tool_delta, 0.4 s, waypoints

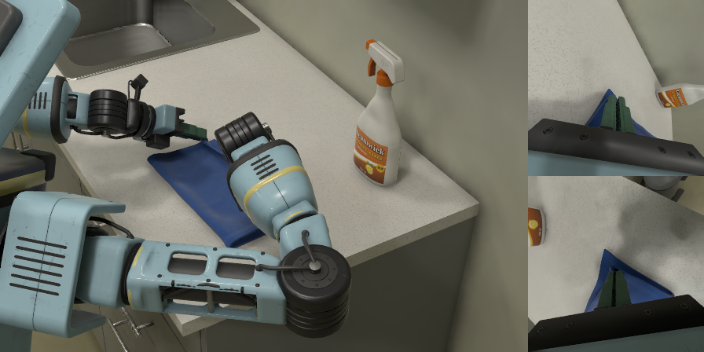R 27 959 1139, 23 92 31, -28 37 -89, 3. L -116 969 1375, 77 50 40, 64 -60 -48, 4. Camera 1007, 1 61 79, 100 -1 0

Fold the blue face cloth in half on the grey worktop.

R500500501500500500501 L500500500500500500503
